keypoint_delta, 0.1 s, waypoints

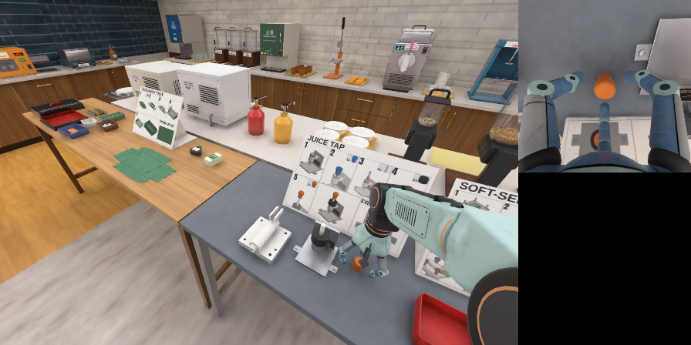R 300 585 354, 0 100 0, -41 0 91, 64, tips 0 -40 146, 35 20 146, -35 20 147. Base. Camera 622, 0 59 81, 100 0 0

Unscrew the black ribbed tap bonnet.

R500420501456499496544501500t500499500i501500500m500500500 B500500500
